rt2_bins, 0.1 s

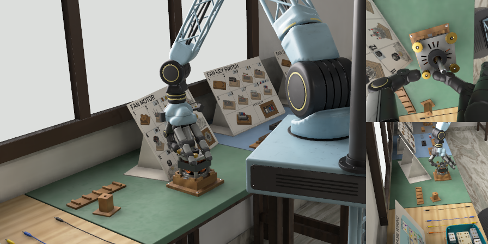R 566 -245 919, 0 0 -100, -83 55 0, 25, tips 0 -26 157, 30 125 157, 0 23 160, -30 125 157. Base. Camera -184 1257 1524, 42 -86 -29, -90 -42 -6

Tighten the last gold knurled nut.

0 128 128 128 128 128 128 221 128 132 128 128 128 128 128 126 128 128 128 128 128 128 128
